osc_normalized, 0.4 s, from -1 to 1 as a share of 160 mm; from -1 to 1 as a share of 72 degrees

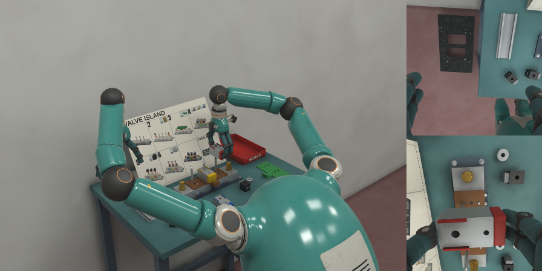R 507 -100 152, 0 1 -100, -100 0 0, 70, tips 0 -46 145, 12 40 146, -12 40 146. L 470 346 261, 0 0 -100, 0 -100 0, 126, tips 0 75 145, 12 -74 147, -12 -74 147. Base. Camera -750 920 1007, 72 -54 -44, -61 -79 -3

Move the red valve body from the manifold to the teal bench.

[-0.399, 0.003, -0.104, 0.000, 0.000, 0.000, 0.13, 0.000, 0.000, 0.000, 0.000, 0.000, 0.000, 0.000, 0.000, 0.000, 0.000, 0.000, 0.000, 0.000, 0.000, 0.000, -1.00, 0.000, 0.000, 0.000, 0.000, 0.000, 0.000, 0.000, 0.000, 0.000, 0.000, 0.000, 0.000]
